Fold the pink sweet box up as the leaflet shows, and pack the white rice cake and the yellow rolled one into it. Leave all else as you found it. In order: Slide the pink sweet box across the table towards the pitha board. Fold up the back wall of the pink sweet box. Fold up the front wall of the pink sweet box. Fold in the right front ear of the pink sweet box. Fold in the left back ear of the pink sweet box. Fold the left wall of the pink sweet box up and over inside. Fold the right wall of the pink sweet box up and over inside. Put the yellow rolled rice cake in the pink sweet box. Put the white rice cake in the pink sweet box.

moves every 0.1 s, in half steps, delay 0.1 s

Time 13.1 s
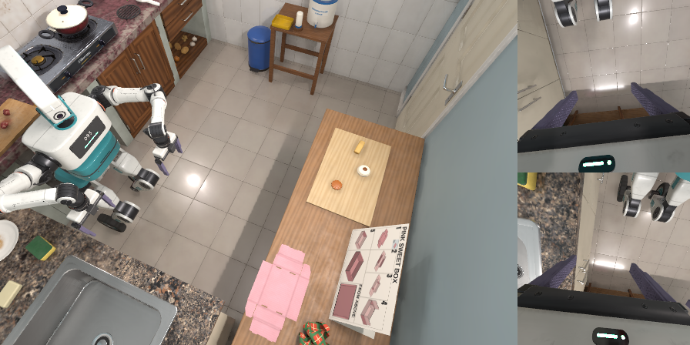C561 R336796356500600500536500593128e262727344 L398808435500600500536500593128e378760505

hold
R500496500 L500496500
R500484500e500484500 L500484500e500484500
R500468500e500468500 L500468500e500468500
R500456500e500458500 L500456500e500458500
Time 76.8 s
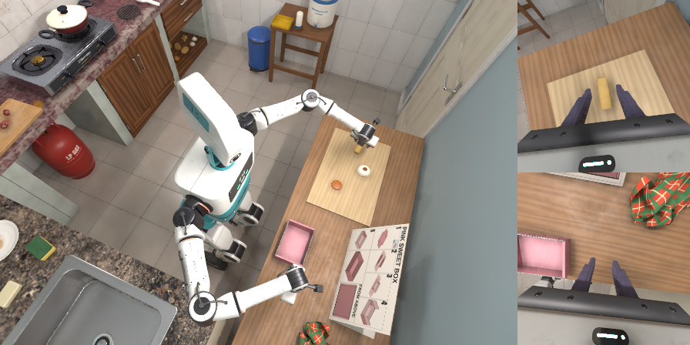C561 R534809287500600500461500408040e463738265 L647823476528588538581500442059e562743480

L501530504501498502497
L503542503
L503548503500498500497
L501538504
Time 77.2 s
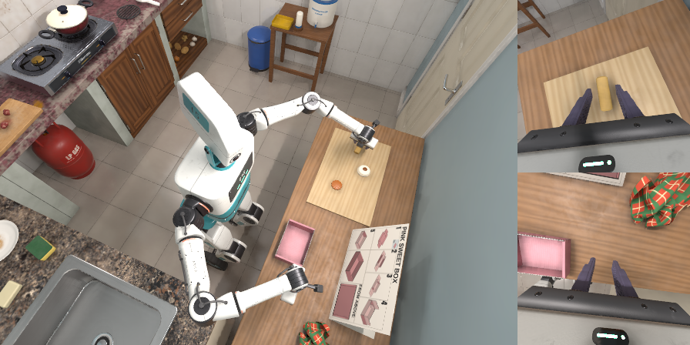C561 R534809287500600500461500408040e463738265 L647830477526588539582501443053e563748477

L501522502499498498497
L500508500
L500502500500500500497
hold
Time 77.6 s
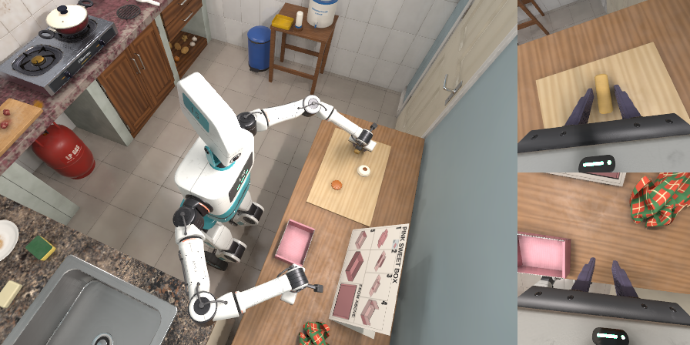C561 R534809287500600500461500408040e463738265 L647834477527588539583500444047e563749477

L500500500500500500497
hold
L500500500500500500497
hold
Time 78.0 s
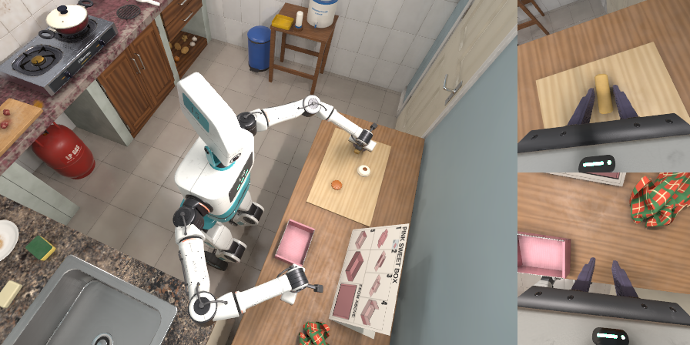C561 R534809287500600500461500408040e463738265 L647834477527588539583500444041e563749476

L500500500500500500497
hold
L500500500500500500497
hold
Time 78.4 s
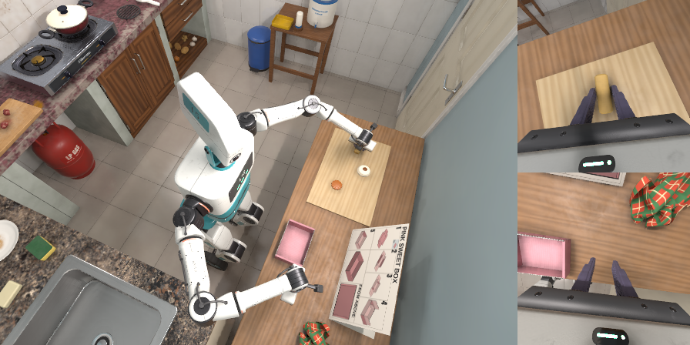C561 R534809287500600500461500408040e463738265 L647834477527588539583500444035e563749476

L500500500500500500497
hold
L500500500500500500497
hold
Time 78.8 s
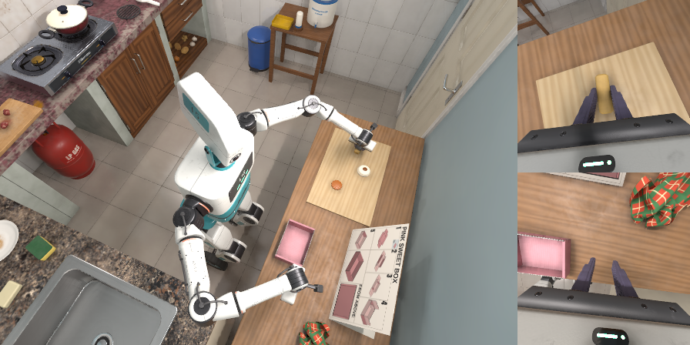C561 R534809288500600500461500408040e463738265 L647834477527588539583500444032e563749476

L500500500500500500497
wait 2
L500484500
L499466498
L496446493500502500500
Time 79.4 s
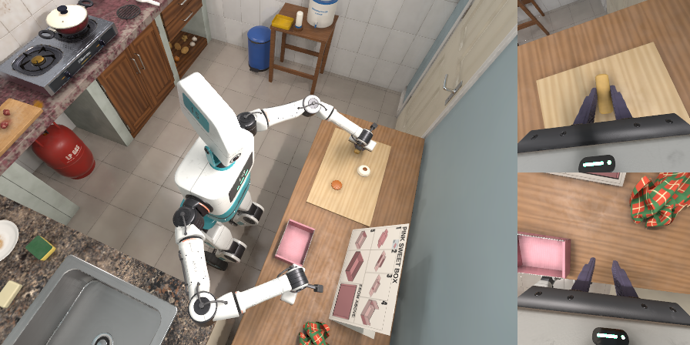C561 R534809288500600500461500408040e463738265 L647832477527588539583500444031e563747477

L488434487500504500500
L475444469500508500500
L462464450501510502500
L451482432501514502500e488478518
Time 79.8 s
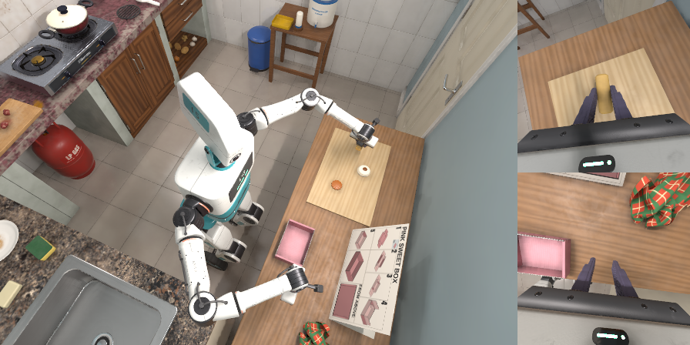C561 R534809288500600500461500408040e463738265 L643820472529588537580500440031e560741483

L442494422500518500500e489478515
L440500419500518500500
L440502419501518502500
L440500419501520502500
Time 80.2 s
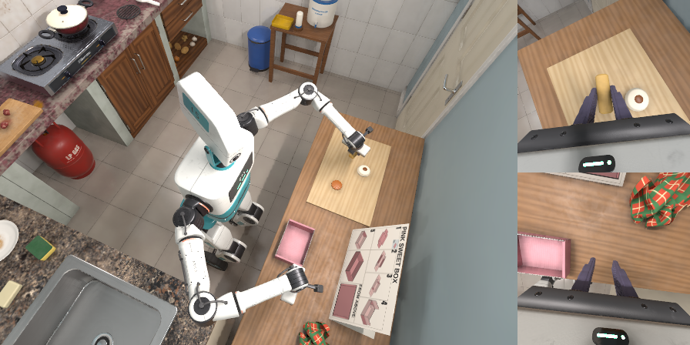C561 R534809288500600500461500408040e463738265 L631818455534588534571500430031e558738485

L439500417499520502500
L438500419499518502500e506488484
L438500419498518501500e510486475
L439500417500518500500
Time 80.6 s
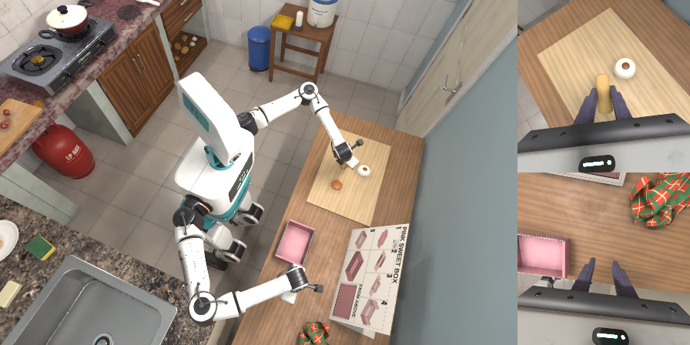C561 R534809288500600500461500408040e463738265 L617818437538588528560500420031e560735482

L439500417501518502500
L440500419501518502500
L440498419498520501500
L438500419498520501500e514490449
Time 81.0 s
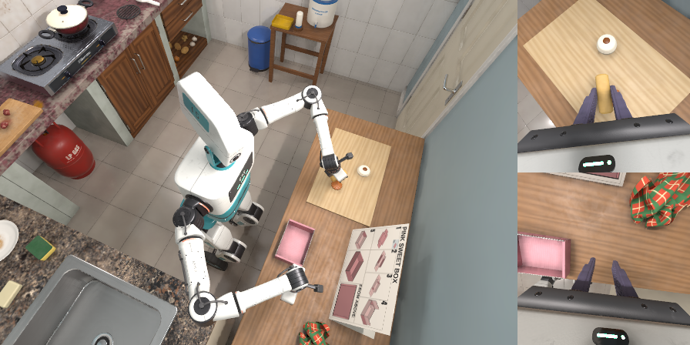C561 R534809287500600500461500408040e463738265 L604818419542588523548500412031e563734473

L437500417501518502500e515488438
L439498417501518502500e514492434
L439498417500518500500e511494433
L438500419500520500500e508498428
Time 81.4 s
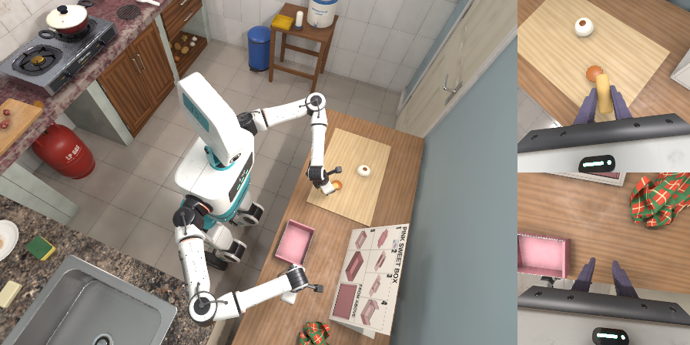C561 R534809287500600500461500408040e463738265 L590817401544588517535500406031e566732458

L437500417499520502500e504498429
L439498417499518502500e501500425
L440498419500518500500e496498422
L438500419500520500500e492500421
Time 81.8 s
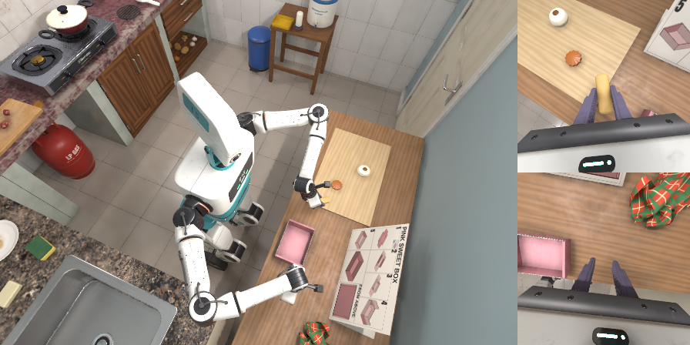C561 R534809288500600500461500408040e463738265 L576817383546588510521500402031e566732441

L437498417498520501500e489504424
L437498417498518501500e484504424
L440500419500518500500e477502421
L441500422500518500500
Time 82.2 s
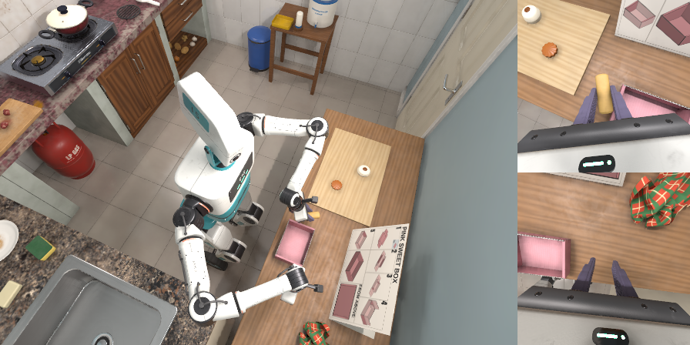C561 R534809288500600500461500408040e463738265 L562817365547588503507500400031e562733423

L444498428498518501500
L459500445498514501500
L474500463498510501500
L487500483
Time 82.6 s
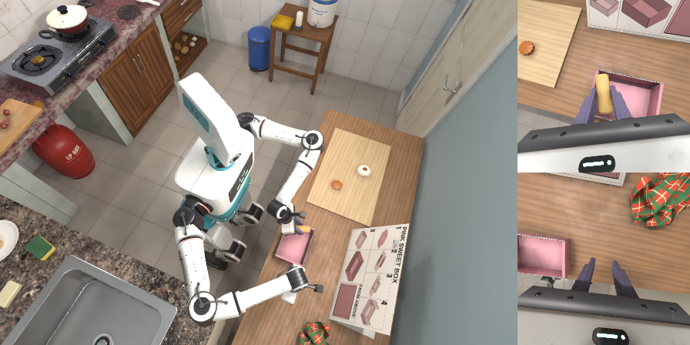C561 R534809287500600500461500408040e463738265 L552817351547588498495500400031e558734412

hold
hold
hold
L500514500
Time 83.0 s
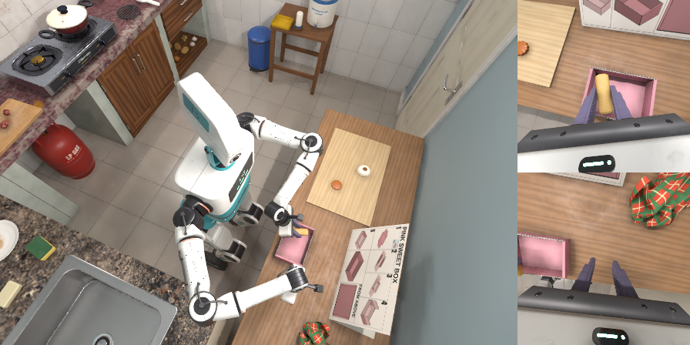C561 R534809288500600500461500408040e463738265 L550817349547588497494500400031e557734412

L500532500
L500552500
L500562500
L500560500
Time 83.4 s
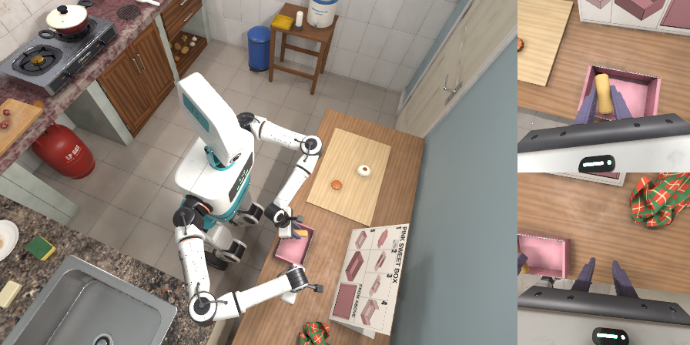C561 R534809287500600500461500408040e463738265 L551826349547588497494500400031e557740410

L500548500
L500532500
L498518501500500500509
L500508500
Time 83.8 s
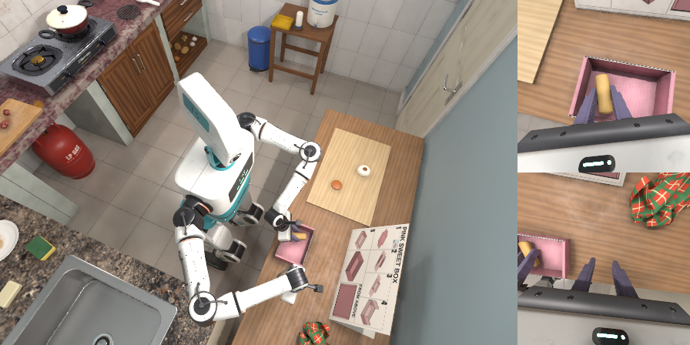C561 R534809287500600500461500408040e463738265 L551835349547588497494500400031e557745408

L500502500
hold
hold
hold
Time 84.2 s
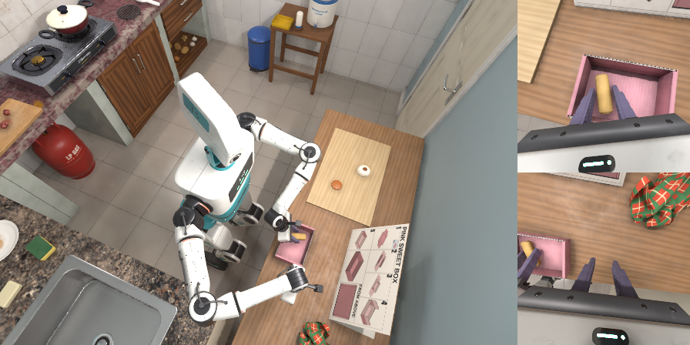C561 R534809287500600500461500408040e463738265 L551836349547588497494500400040e557745408

L500484500501500504500
L500466500502500506500e505476511
L501442502501500510500e507458521
L501426504499500513503e513458534
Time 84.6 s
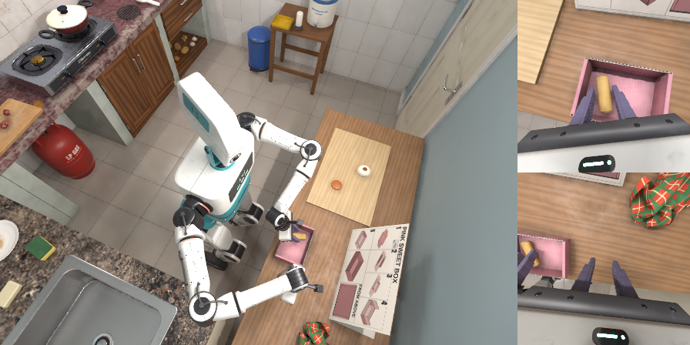C561 R534809287500600500461500408040e463738265 L551828350543590498494500400040e558740411

L514428513501500512500e515462542
L530442527501498510511
L549464545
L565486560500496500514
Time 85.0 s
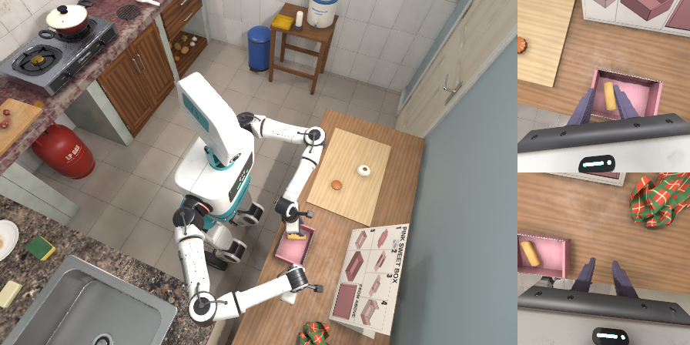C561 R534809287500600500461500408040e463738265 L557816355536593498495499400051e562733423

L573496568501496498500
L576498569501496498509
L576498569501496496500
L576500569501496496508
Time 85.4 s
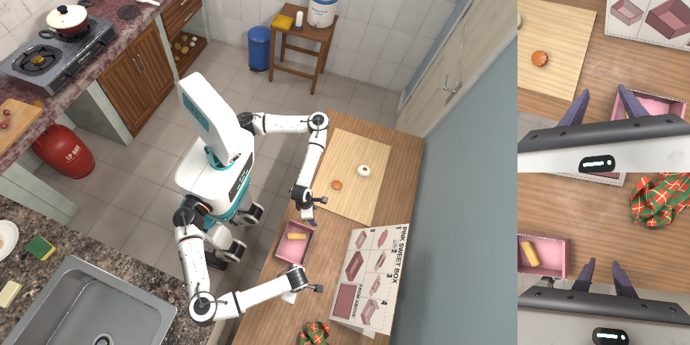C561 R534809288500600500461500408040e463738265 L573815370538592499498500400069e566733441

L576498569501496498500e501496574
L576498569501496498508
L576498569501494496500
L574500572501494496508
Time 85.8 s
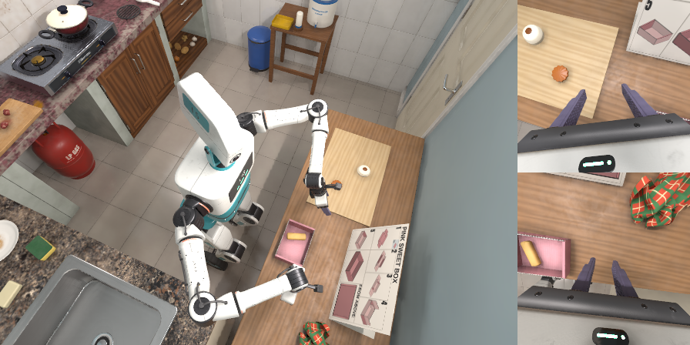C561 R534809288500600500461500408040e463738265 L590815386540592501501500400085e566733458

L576498569
L576498569501496498505e488502557
L574502570501496496500e487506553
L575506567499496496500e487510547
